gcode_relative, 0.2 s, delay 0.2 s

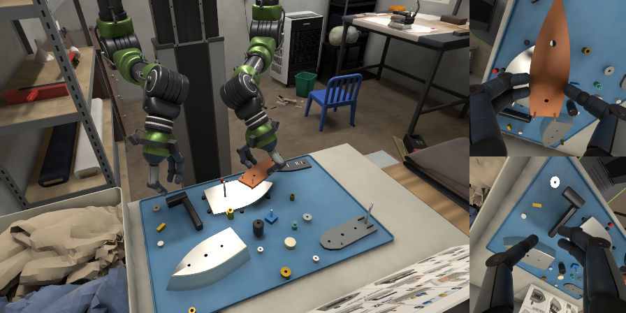R 419 -203 957, 0 0 -100, -75 67 0, 29, tips 0 -23 145, 12 23 147, -12 23 147. L 403 56 903, 0 0 -100, 88 47 0, 45, tips 0 30 128, 12 -32 131, -12 -32 131. Base. Camera 975 -220 1419, -76 26 -59, 36 93 -4

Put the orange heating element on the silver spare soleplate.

T1 G91 G1 X0.0 Y0.0 Z0.0 A0.0 B0.0 C0.0 S29.7
T2 G91 G1 X-8.2 Y-20.7 Z-2.1 A0.4 B-0.1 C-7.9 S30.1
